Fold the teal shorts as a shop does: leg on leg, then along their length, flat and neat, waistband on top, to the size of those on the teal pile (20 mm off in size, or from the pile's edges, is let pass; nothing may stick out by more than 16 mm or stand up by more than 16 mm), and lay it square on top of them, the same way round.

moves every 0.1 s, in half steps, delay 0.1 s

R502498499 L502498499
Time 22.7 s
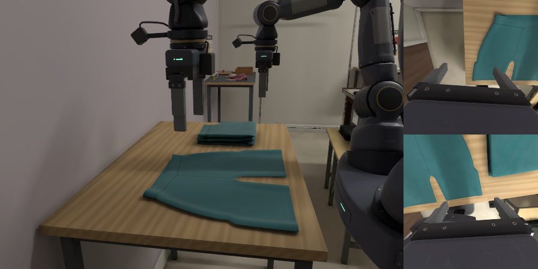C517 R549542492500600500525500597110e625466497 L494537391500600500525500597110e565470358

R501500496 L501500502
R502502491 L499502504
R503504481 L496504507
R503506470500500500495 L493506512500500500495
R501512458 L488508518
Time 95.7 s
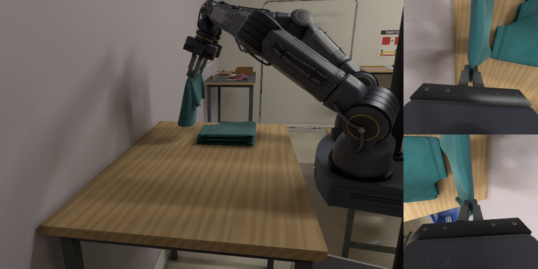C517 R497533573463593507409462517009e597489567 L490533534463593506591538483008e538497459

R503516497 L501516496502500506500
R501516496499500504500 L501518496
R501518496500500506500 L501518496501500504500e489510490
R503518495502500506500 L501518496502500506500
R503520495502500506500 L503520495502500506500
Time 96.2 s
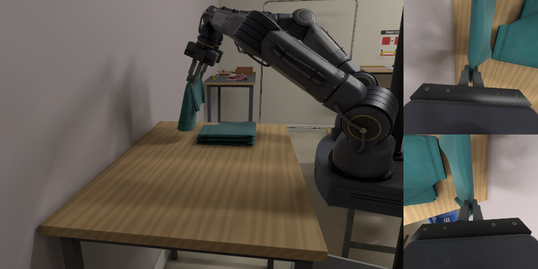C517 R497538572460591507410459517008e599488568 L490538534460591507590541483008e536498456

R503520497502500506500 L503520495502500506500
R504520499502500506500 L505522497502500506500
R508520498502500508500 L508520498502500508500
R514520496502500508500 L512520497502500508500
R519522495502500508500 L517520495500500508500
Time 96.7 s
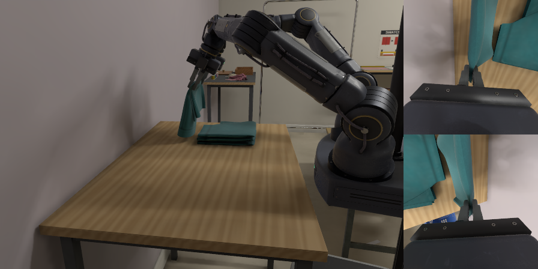C517 R498544572455589508413454516008e603487570 L491544533454589508587546484008e535498452

R521522494500500508500 L521520494500500508500
R523520494500500508500 L523520494502500508500
R524518496502500508500 L523520494503500510500
R525518493503500510500 L525520493503500510500
R526518495501500510500 L525516493503500510500
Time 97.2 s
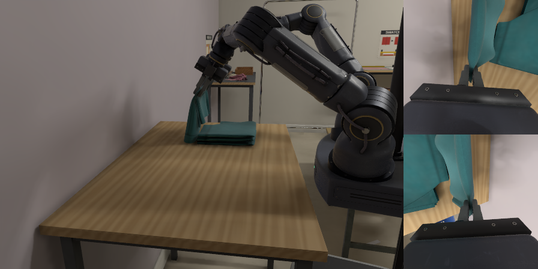C517 R503550571449585510416448515008e610484571 L496550532448585509583553485008e535496449

R528516495500500508500 L527516493502500508500
R528516495502500508500 L529516492500500508500e499498496
R530516494503500510500e525490502 L529516492500500508500
R529516492503500510500 L529516492503500510500
R529514492502500508500 L530514494503500510500
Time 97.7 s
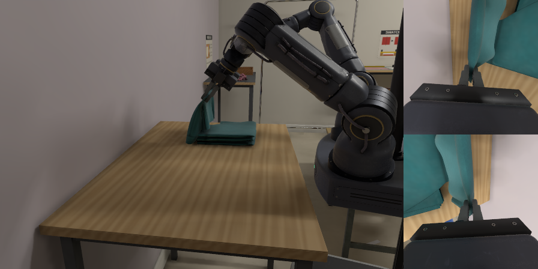C517 R510555570442581511421441515008e617480571 L503555531442581510579559485008e536494448

R531512492502498508500 L531514494500500508500
R531512494500500508500 L531514494500500508500
R531514494501500510500 L531514494502500508500
R529514492503500510500 L531512494502500508500
R529512492502500508500 L529514492502500508500
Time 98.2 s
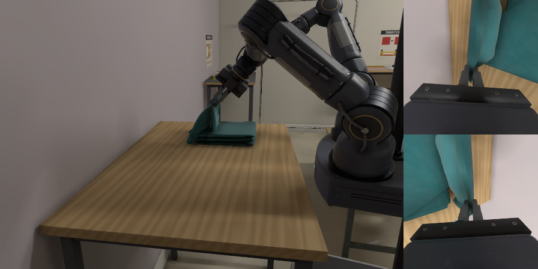C517 R518559568435576511426434514008e624476568 L511559530436576511574565487008e538492449

R529514492502500508500 L529516492501500510500
R530514494502500508500 L529516492501500510500
R529516492502500508500 L530514494502500508500
R529516492502500508500e507492488 L529516492502500508500
R529518492502500508500e513504511 L527516493502500508500
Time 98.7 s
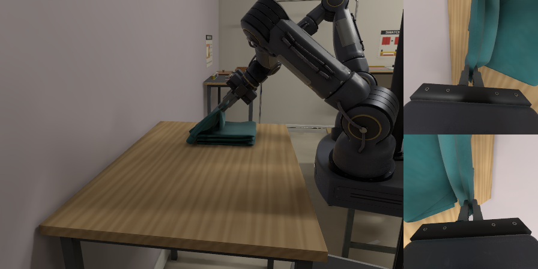C517 R525563567430571513430429512008e627472563 L518563529430570512569571488008e540491451

R528516495502500508500 L528516495501500510500
R526516495501500510500 L526516495500500508500e499508519
R526516495501500510500 L528516495502500508500
R526514495503500510500 L525516493502500508500
R525514493502500508500 L525516493502500508500
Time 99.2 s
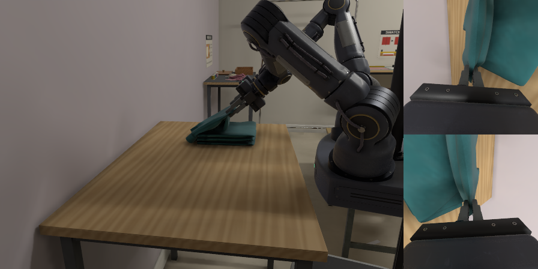C517 R532568566425565513436424512008e631475569 L525568527425565513564576488008e540492456

R523516494502500508500 L523516494502500508500
R521516494502500508500 L523516494500500508500
R523516494502500506500 L523516494500500508500
R523516492502500506500 L523514494502500508500
R521514492502500508500e509532535 L523514494502500506500
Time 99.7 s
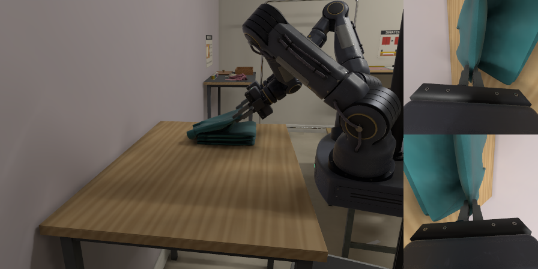C517 R538572565422561514440420510008e635481577 L530572526421559514558580489008e542494462

R519514495500500508500e512536538 L521514494502500506500
R520514497500500508500e512536536 L519514495502500506500
R517512495502500506500e511536534 L519514495502500508500
R517512493502500506500e515548542 L519512495500500508500
R517512495502500506500e523562548 L517510495500500506500
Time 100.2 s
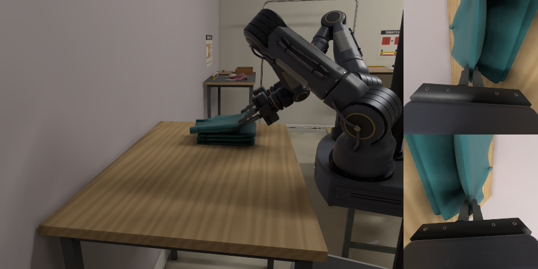C517 R543576564418556515445417510008e638489585 L535576526418555515554584490008e544496469

R517512495502500508500e528574553 L515510494502500506500
R514510496502500508500e529576548 L515510494502500506500
R513508495502500506500e530578544 L515510494502500506500
R512506497501500504500e528574536 L514508496502500506500
R508504498501500504500e521554524 L507506496
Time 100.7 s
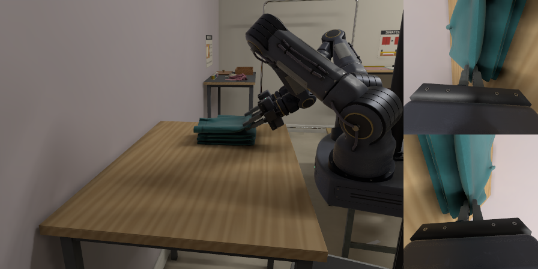C517 R546579563415551515450414509008e645506597 L539579525415550515550586491007e546499474

Re509524510 L503502497
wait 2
R501498498
hold
R503500497 L503500497
R505502497e508522508 L505504497
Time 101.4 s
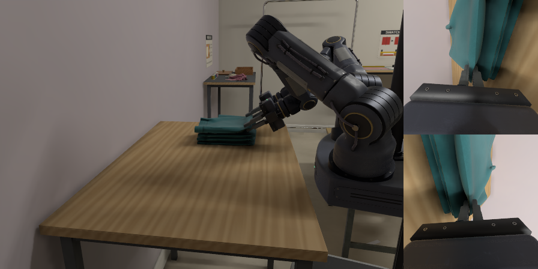C517 R547580563415550515451413509008e648513600 L540580525414549515549587491007e546499476

R506502498501502502500e514540515 L507504496501500502500
R508502498499502504500e521554517 L508504498501500504500
R510504497501500504500e525562516 L510504497501500504500
R510504497501500504500e531568517 L510504497501500504500
R510502497501500504500e530568511 L510504499501500504500
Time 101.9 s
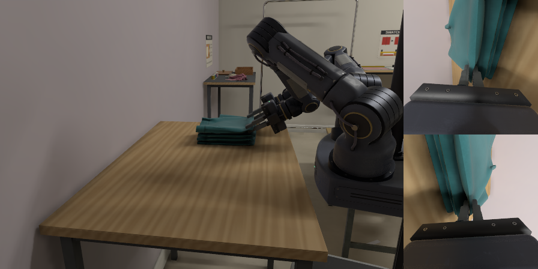C517 R549581563414548516453412509008e652523603 L541581524413548515547588491007e547501478

R510502499501500504500e531564506 L510504499501500504500
R508502500e521550503 L510504499
R504502499501500502500e513532503 L508502498
Re504518501 L503502497500502500500
L503502497
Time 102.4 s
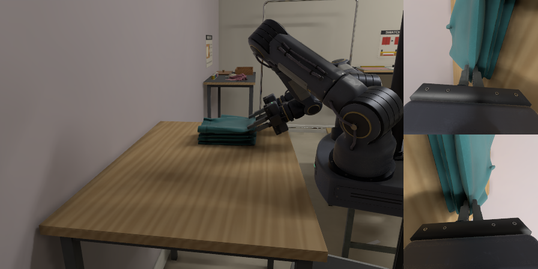C517 R550582563412545516455411508008e658537605 L543582525412545515544589492007e549502481

hold
hold
R499496498500500500506e500502500 L501496498499500498514
R499492498500500500513e502506499 L499492498
R498490499e500502500 L499490498
R499492498500500500520e498494499 L499492498500500500520
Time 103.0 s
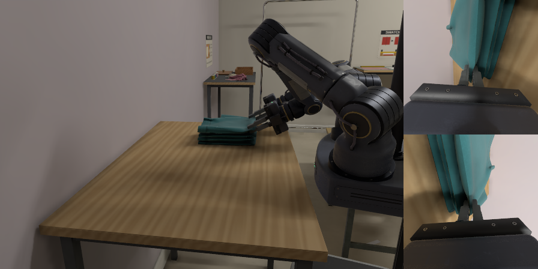C517 R550581563412545516455411508008e658539605 L543581525412545516545589492007e549501480

R498492499e496490499 L501498498
R499496498499500498506e498492501 L499498498499500498506
R499494498 L499494498
R499496498 L499496498
R499496498
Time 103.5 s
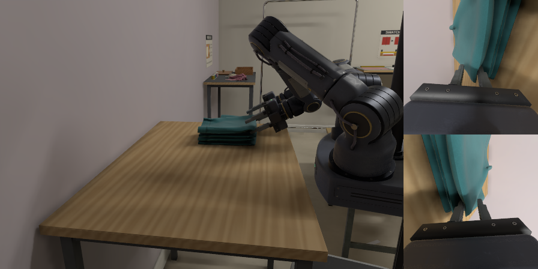C517 R549579563412545516455411508032e658537605 L542579525412545516544589492032e549500479

hold
R503498497 L503498497
R507498496 L507498496
R514496496 L514498496
R517496495 L517498495e514494507
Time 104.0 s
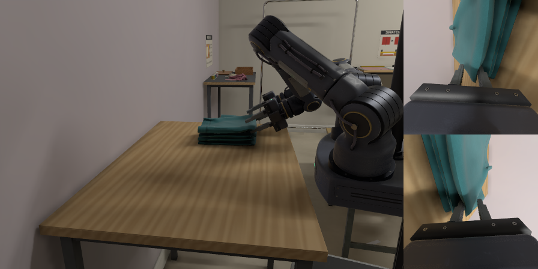C517 R549579563412546516455411508032e658536605 L542579525412545516545589492032e549499479

R519496493e520506497 L519496495e523488508
R519496493e522516496 L519496495e525486508
R519496495e526520495 L519496495
R519494495e525516493 L519494493
R517490495e523500494 L519490493
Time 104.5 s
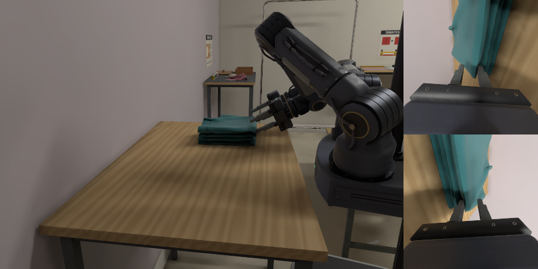C517 R554578562412546516455411508032e663538604 L547578524412545516545589492032e553497481

R517488493e521488494 L517486493
R517484493 L515484496e515484500
R514478496 L513480495e522476496
R512470497 L512472497e529466490
R509470496 L508470498e521470484
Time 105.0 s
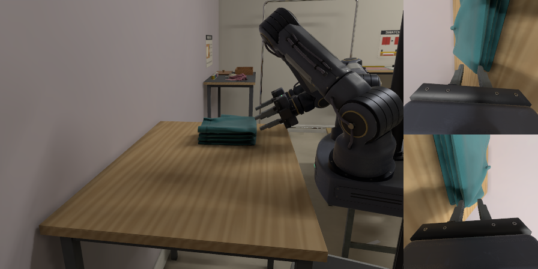C517 R558575562412546516455411508032e669534602 L551575523412545516545589492032e557494481

R505480497 L504478499
L501492498
hold
hold
R498498499 L499498498
R496496499498500499500 L498496499499500498503
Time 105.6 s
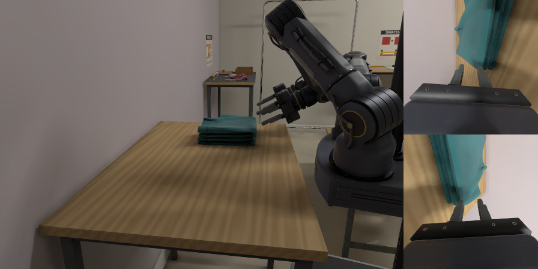C517 R559571562412546516455411508032e671529600 L552571523412546516545589492032e560490478

R491494498497500495500 L493494498500500494500
R489492497496498491503 L489492499500500492497
R484492496495496489500 L485492498499502488500
R481490497493496487496 L482490501500502485493
R476488496492496486500 L477488500500502484500
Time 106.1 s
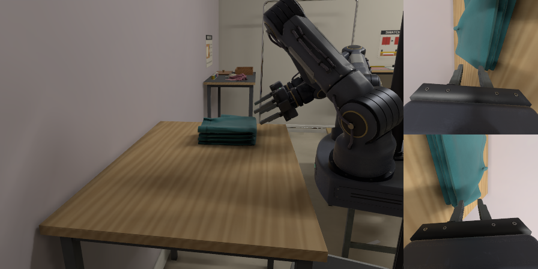C517 R557570562415551513450414511032e667521599 L550569523415551516550586491030e557488474

R474488495492496484491 L475488500499500482500
R469486494489496480500 L471488501499500480500
R467488494488494478490 L469490502498502478496
R465488493488494478500 L465488501498502476500
R463488491486496479497 L463490501500502475500
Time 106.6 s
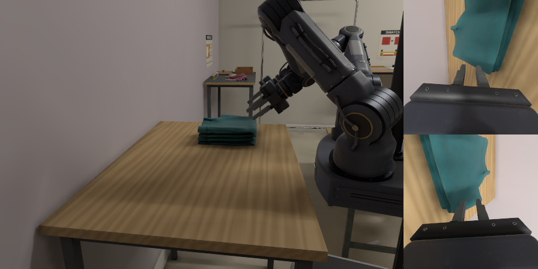C517 R549567561424565505436424516025e658501592 L543567524425565516564576490024e551485461

R460488490486496477500 L461490502499502473500
R458492488485494475500 L459494502499502473496
R455494485485492475500 L457496503499502473500e468516457
R457496485485494475496 L457498503499502471497
R454498483485494475500 L455500503497502472500
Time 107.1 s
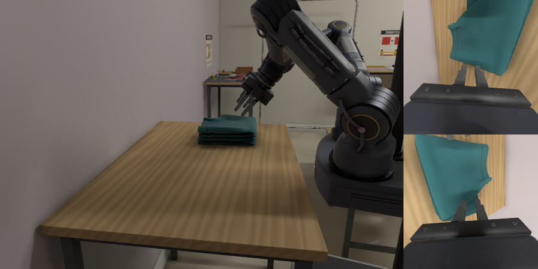C517 R538565559439579492421442521022e643499593 L532565525443581516580559488020e544486448

R454500481485494475500 L455500503497502474500
R451502480485494475500 L455504503499502471500
R451504480485494475496 L455506503499502471496
R451506480486494477500 L455508503499502473500
R451508480486494477500 L455508502498502476500
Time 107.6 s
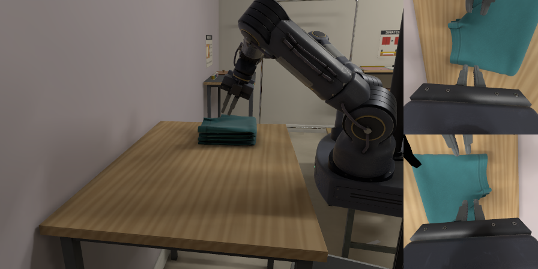C517 R525565555459589477409464522014e622508596 L520566527466593514592536485013e536492442

R453508479488494478500 L457508501498500476500
R455510479489496480496 L461510502498500478497
R459510480489496482500 L463510501499502480507e473544509
R462510481489496482500 L463510501499502482500
R466508482492496484500 L468510502500500484500
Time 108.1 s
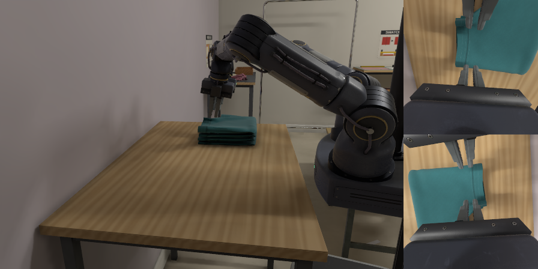C517 R513568550479591465403485521010e601517591 L509569528487598513597515483010e529502443

R471508483493496487500 L473510501500500485500
R474506486493498489500 L477508500499500488500
R479506491496498491500 L481506499499500490503
R486504493 L490502501500500494500
R494502493499500498500 L494502500499500496496
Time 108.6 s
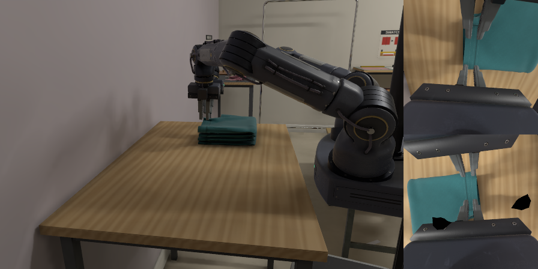C517 R505570546491590458402499518010e588522584 L502571528500599512598502483013e526509446

R498498494499500498500
hold
L501500498500500500505
hold
hold
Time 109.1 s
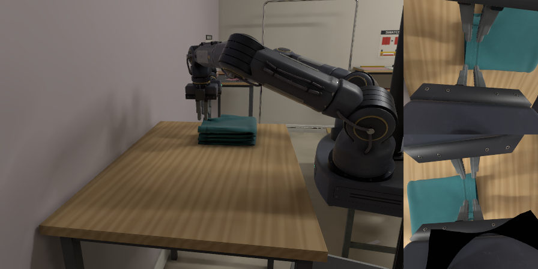C517 R504571545493590458402500518010e586523582 L501572528502599512598500483013e526511447

hold
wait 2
R502502499 L501500498
R502504499 L501502498
R502508499 L502508499
R501510498 L502512499
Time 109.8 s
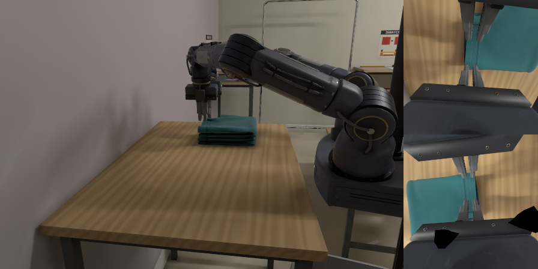C517 R504571545493590458402500518010e586523582 L501572528502599512598500483008e526511447

R501516498e497518503 L502516499
R501518498 L501516498
R501520498 L502520499
R501518496 L502520499
R501520496499500502500 L502520499
